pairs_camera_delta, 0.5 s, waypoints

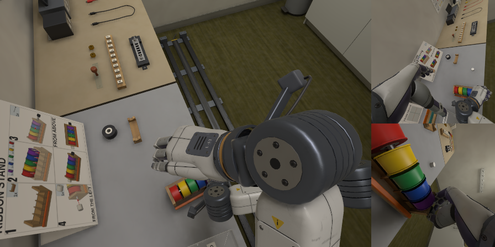R 126 163 776, 52 15 84, -47 -77 43, 13, tips 16 33 124, 25 61 125, 4 60 124, -9 40 58, -19 35 60. L 19 67 391, 4 47 88, 90 37 -23, 96, tips 15 12 123, 21 -106 124, 4 -106 125, -13 -107 122, -28 -104 102. Base. Camera 814, -4 -47 -88

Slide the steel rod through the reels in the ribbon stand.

R: position x=-6 y=+3 z=-2 rotation rx=-0.1 ry=-0.1 rz=+0.0 grip=-13 thumb thumb_x=+4 thumb_y=+36 thumb_z=-18 index index_x=-4 index_y=-20 index_z=-8 middle middle_x=+1 middle_y=-17 middle_z=-9 ring ring_x=+0 ring_y=+0 ring_z=+0 little little_x=+1 little_y=+0 little_z=+0 | L: position x=+0 y=+0 z=+0
